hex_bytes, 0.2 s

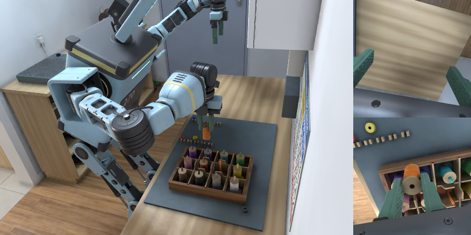R 49 606 846, 1 100 0, 95 -1 -32, 26. L 152 442 1326, 0 100 0, 33 0 94, 110. Base. Camera 751, -5 55 83, 100 9 0

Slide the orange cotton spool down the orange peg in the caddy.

6159527E6800800800D90800800800800800800000800800800
